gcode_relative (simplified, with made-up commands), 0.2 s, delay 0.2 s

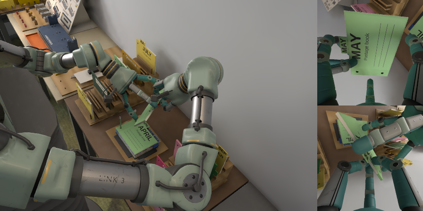R 518 -84 271, -7 57 -82, 52 72 46, 1, tips 0 -7 144, 11 6 146, -5 1 145. L 493 -54 243, 45 -72 -53, -55 24 -80, 142, tips 0 85 145, 73 -43 145, -74 -43 145. Base. Camera 137 -542 870, 43 53 -73, 81 -58 5

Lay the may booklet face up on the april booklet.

T1 G91 G1 X0.0 Y0.0 Z0.0 A0.0 B0.0 C0.0 S25.6
T2 M100 (thumb) 0.0 -1.7 -0.1
T2 M100 (index) -0.7 1.1 0.0
T2 M100 (middle) 1.7 0.6 0.5
